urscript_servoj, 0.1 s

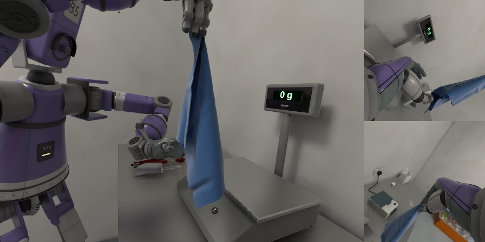R joints 151 -4 -100 44 -106 98 -109, 608 -24 1397, 23 -15 -96, 80 -54 28, 0, tips 14 41 125, 18 52 126, 3 48 125, -12 47 122. L joints 105 46 -118 123 142 80 34, 544 80 1140, 67 -71 22, -73 -68 0, 55, tips 15 -12 125, 21 -82 126, 4 -82 125, -13 -82 122. Torso joints 475. Camera 713 -319 1290, -40 90 -17, 91 41 4
servoj([2.6290, -0.0725, -1.7388, 0.7612, -1.8534, 1.7182, -1.9024]) # right
rq_move(255) # right
set_thumb([0.014, 0.041, 0.125]) # right
set_index([0.018, 0.052, 0.126]) # right
set_middle([0.003, 0.048, 0.125]) # right
set_ring([-0.012, 0.047, 0.122]) # right
servoj([1.8337, 0.8040, -2.0581, 2.1550, 2.4752, 1.3894, 0.6004]) # left
rq_move(109) # left
set_thumb([0.015, -0.012, 0.125]) # left
set_index([0.021, -0.082, 0.126]) # left
set_middle([0.004, -0.082, 0.125]) # left
set_ring([-0.013, -0.082, 0.122]) # left
set_torso([0.475])

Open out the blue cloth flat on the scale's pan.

set_thumb([0.018, 0.064, 0.115]) # right
set_index([0.020, 0.035, 0.119]) # right
set_middle([0.005, 0.042, 0.122]) # right
set_ring([-0.012, 0.048, 0.122]) # right
set_middle([0.004, -0.082, 0.126]) # left
set_ring([-0.013, -0.083, 0.122]) # left
